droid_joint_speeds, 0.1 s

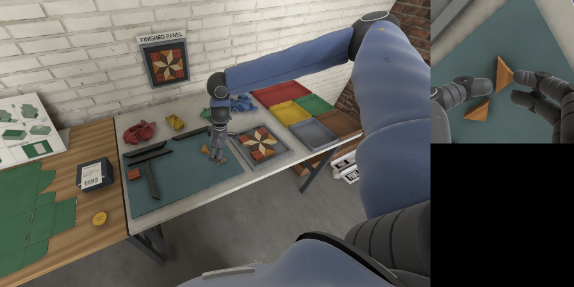R joints 97 43 -114 120 -71 -5 19, 631 -213 857, 0 -1 -100, -83 56 -1, 25, tips 0 -25 158, 15 23 160, -15 22 160. Torso joints 718. Camera 132 -30 1531, 63 -21 -74, -31 -95 0

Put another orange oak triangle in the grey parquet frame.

[-0.06, -0.02, -0.01, -0.02, 0.03, -0.06, 0.03, 0.83, 0.000, 0.000, 0.000, 0.000, 0.000, 0.000, 0.000, 0.000, 0.000, 0.000]
